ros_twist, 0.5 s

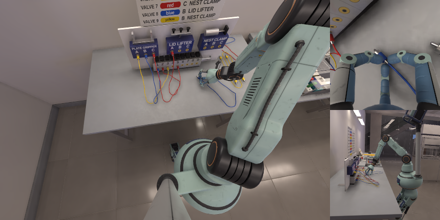R 485 -132 9, 48 38 -79, -63 -47 -61, 12, tips 0 -14 132, 13 7 132, -12 7 133. Base. Head -9 68. Camera 28 201 661, 37 -6 -93, -16 -99 0

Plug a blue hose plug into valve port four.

twist: {linear: {x: 0.000, y: 0.000, z: -0.001}, angular: {x: 0.00, y: 0.00, z: 0.00}}
gripper: {position: 0.006}
thumb: {thumb_x: 0.000, thumb_y: -0.005, thumb_z: -0.001}
index: {index_x: -0.008, index_y: -0.004, index_z: 0.000}
middle: {middle_x: 0.003, middle_y: -0.003, middle_z: 0.000}
cmd_vel: {linear: {x: 0.000, y: 0.000}, angular: {z: 0.000}}
head: {pan: 0.00, tilt: 0.00}
